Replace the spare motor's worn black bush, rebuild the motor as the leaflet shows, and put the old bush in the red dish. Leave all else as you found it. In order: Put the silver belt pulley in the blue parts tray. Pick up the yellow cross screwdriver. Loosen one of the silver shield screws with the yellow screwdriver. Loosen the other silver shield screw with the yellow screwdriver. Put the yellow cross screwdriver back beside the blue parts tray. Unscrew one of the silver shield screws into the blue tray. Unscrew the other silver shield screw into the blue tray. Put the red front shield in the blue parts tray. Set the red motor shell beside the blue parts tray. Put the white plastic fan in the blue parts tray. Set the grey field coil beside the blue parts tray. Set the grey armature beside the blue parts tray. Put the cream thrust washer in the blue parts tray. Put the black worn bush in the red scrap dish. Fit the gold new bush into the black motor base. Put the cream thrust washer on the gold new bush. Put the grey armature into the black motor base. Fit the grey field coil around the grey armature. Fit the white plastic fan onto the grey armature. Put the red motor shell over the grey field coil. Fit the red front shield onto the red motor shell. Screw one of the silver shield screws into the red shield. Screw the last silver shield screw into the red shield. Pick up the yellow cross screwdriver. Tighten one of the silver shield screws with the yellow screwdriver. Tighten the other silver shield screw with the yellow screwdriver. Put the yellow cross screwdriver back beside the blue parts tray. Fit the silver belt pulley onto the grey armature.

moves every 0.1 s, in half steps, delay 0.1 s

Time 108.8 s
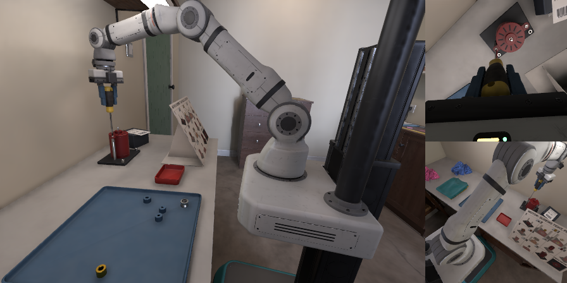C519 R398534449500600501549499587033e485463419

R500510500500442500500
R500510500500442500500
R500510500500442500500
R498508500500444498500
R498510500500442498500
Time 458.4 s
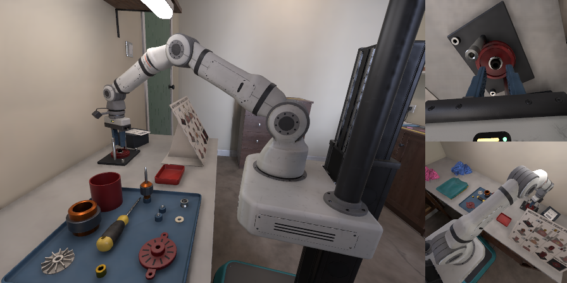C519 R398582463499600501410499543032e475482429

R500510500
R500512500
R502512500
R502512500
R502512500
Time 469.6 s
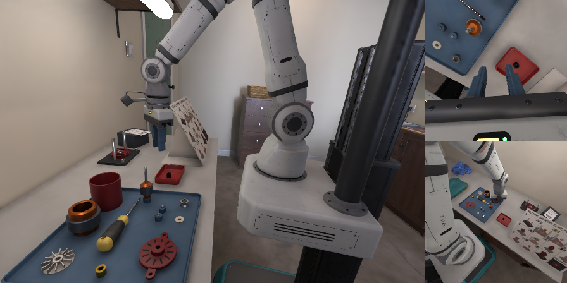C519 R460558394499600502435498576030e524433392

R489500402498480500500
R491500400498480500500
R491500402498480500500
R488502405498480500500
R484510407500482500500
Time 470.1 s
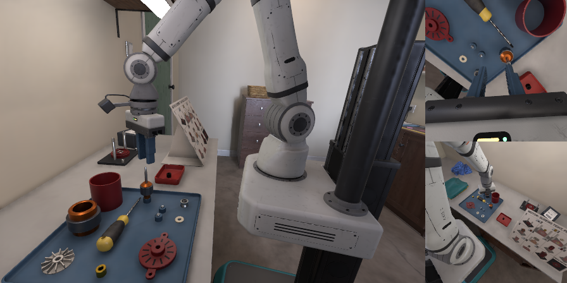C519 R457558369499600501422498563030e521434384

R484516409500484500500
R487524411498486498500
R487528411498488498500
R489532411498490500500
R491532410498490500500
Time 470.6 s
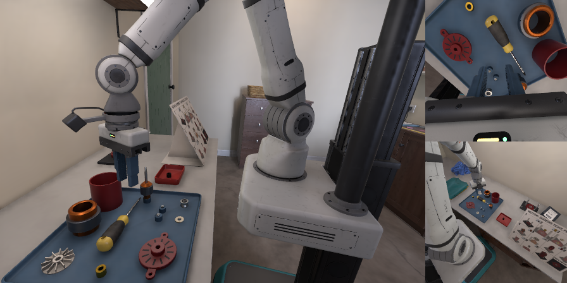C519 R454563346500600501415499552030e513440372

R491530414498490500500
R490528420500490500500
R492530430500490500500
R494532444498492500500
R497536462498494500500
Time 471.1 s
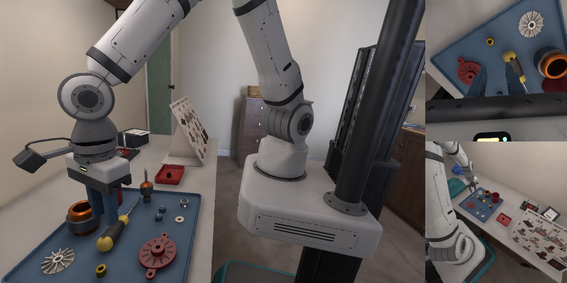C519 R452571326500600501410499545030e506448360

R498538476
R500544486
R499546494
R500544500
R500540502
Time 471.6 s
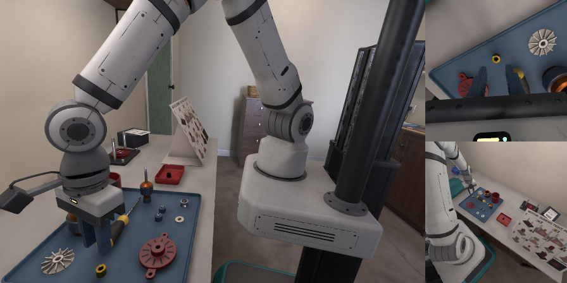C519 R451582321500600501410499543030e501454355

R502532502
R500522500
R500512500
hold
hold
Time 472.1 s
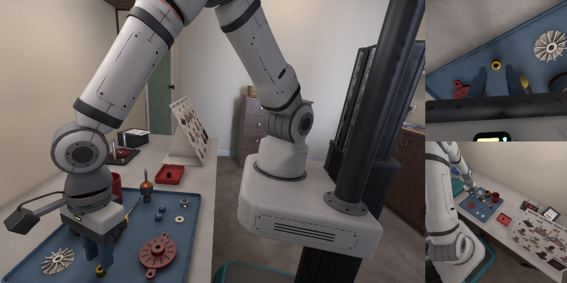C519 R451588322500600500410500543030e499456354

hold
R500500500
R500506500
R500510500
R500512500
R500512500
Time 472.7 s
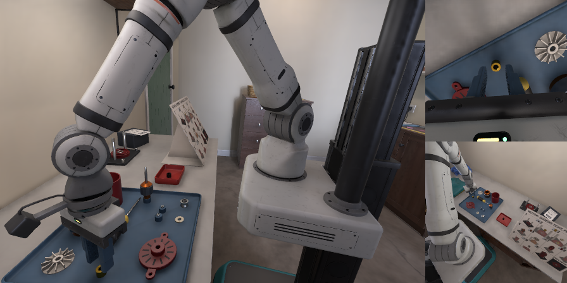C519 R451590322500600500410499543030e498457353

R500514500
R500514500
R500514500
R500512500
hold
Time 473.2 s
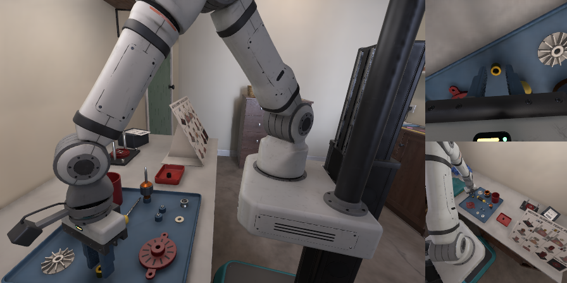C519 R451594322500600500410499543030e496459352

R500502500
hold
hold
R500500500500500500470
hold
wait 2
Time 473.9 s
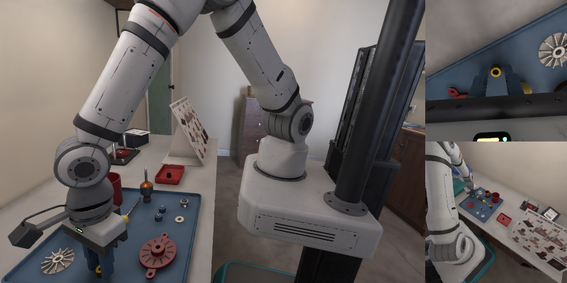C519 R451594322500600500410499543019e496460352

hold
hold
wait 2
R500488500
R500476500
R500458500
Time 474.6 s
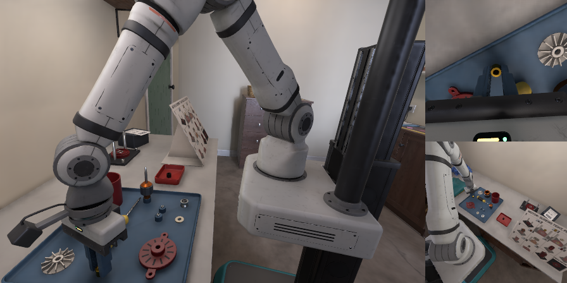C519 R451592322500600500410499543017e497458353

R500444500
R498430502
R497420507
R490420524
R484426545
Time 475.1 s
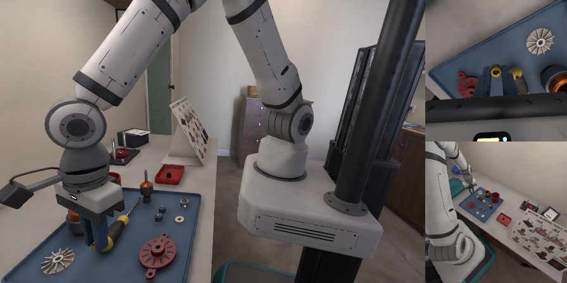C519 R450574323499600500410499543017e505449359

R477440565
R473450576
R469458580
R470462582
R469464580
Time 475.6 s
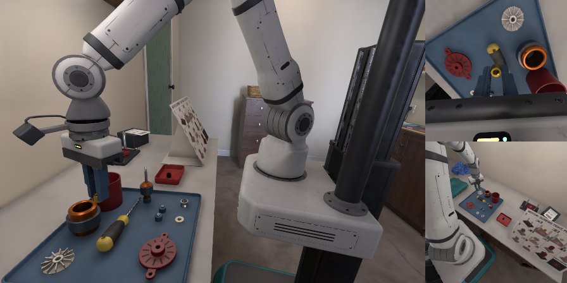C519 R443562342500600500410500543017e508443371

R469468578
R469476580
R470486586
R469494589
R467498591
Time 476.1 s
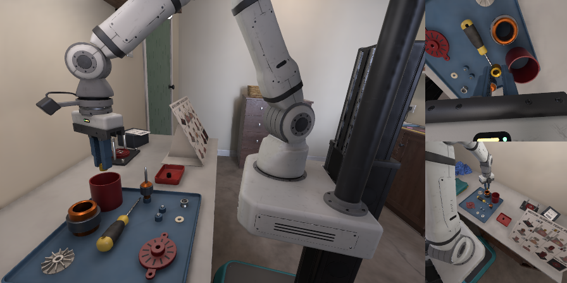C519 R435556363500600500410500543017e507441381

R467500591
R467500589
R468498587
R466496587
R467496589
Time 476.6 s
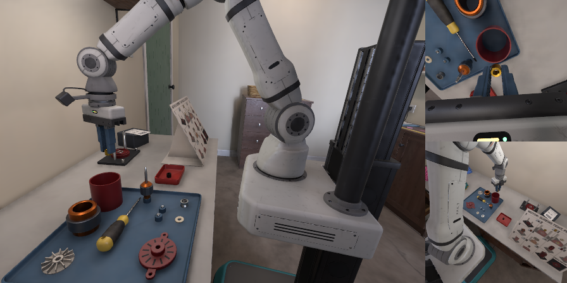C519 R427556386500600500410500543017e502443390

R469496591
R471496590
R471496588
R469498589
R467498589
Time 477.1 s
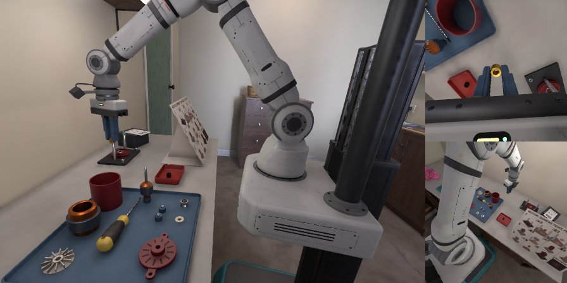C519 R419555409500600500410500543017e497447400

R465498589
R464498587
R464502587
R464504587
R464504587
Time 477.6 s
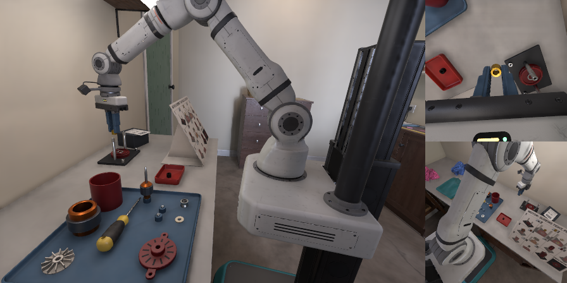C519 R410556431500600500410500543017e490455410

R466504587
R470502586
R472502584
R475504575
R477508565
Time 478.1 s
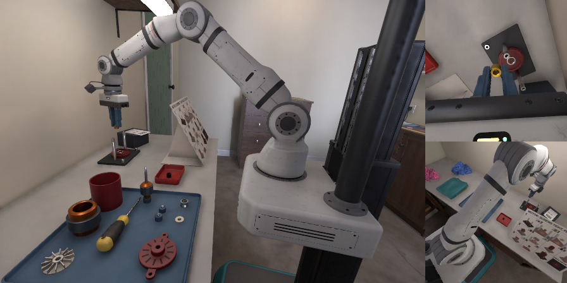C519 R402556452500600500410500543017e483465421

R481516552
R483526542
R488536526
R493540516
R497544507
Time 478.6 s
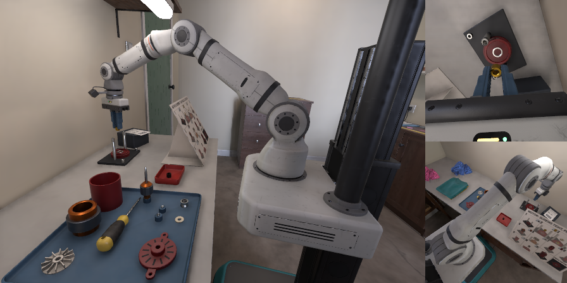C519 R398564462500600500410500543017e479474427

R501544504
R502546502
R502546502
R502548500
R500548500
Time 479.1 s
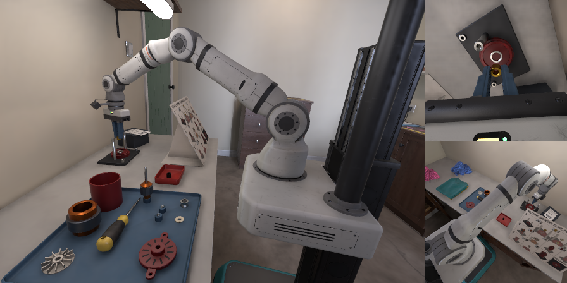C519 R398576462500600500410500543017e476479428

R500544500
R500538500
R502530500
R500520500
R500510500
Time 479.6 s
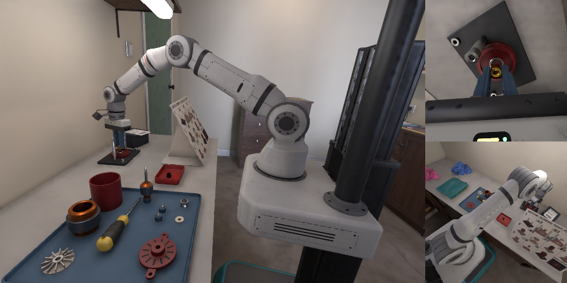C519 R398585462500600500410499543017e474483429

hold
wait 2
R500500500
R500502500
R500504500
R500506500
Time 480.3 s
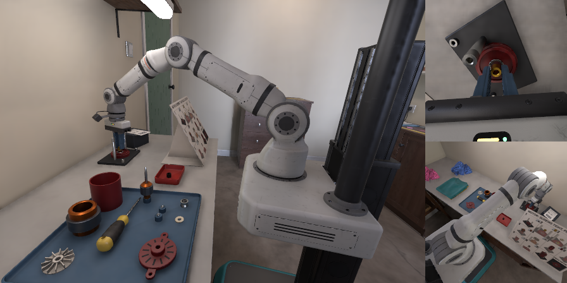C519 R398586462500600500410499543017e474484429

R500506500
R500506500
R500504500
R500504500
R500504500
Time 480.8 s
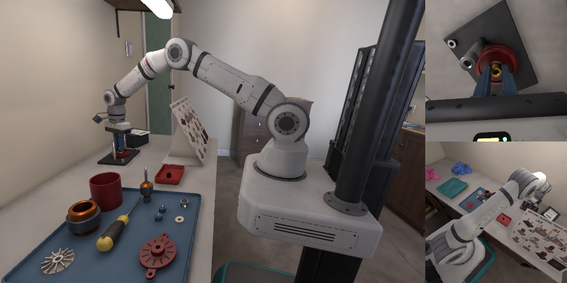C519 R398587462500600500410500543017e473485429

R500504500
R500504500
R500504500
R500504500
R500504500
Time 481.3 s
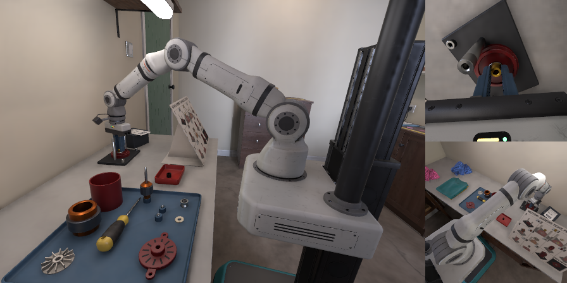C519 R398588462500600500410499543017e473485429

R500506500
R500508500
R500500500
hold
hold
hold
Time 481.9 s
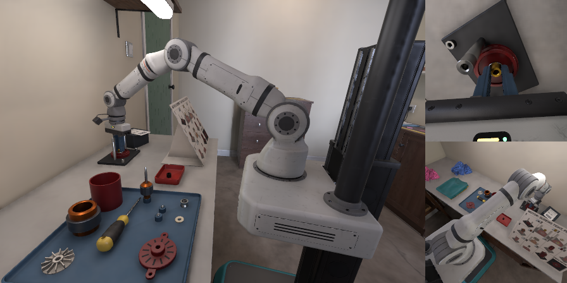C519 R398588462500600500410499543017e473485429

hold
hold
R500500500500500500515
hold
hold
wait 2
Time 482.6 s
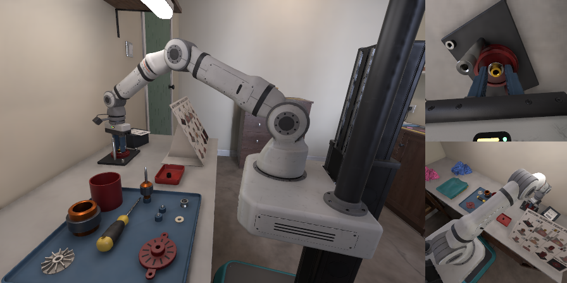C519 R398589462500600500410499543032e473485429

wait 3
R502488500
R502474500
R500454498
R498442498
R498428500
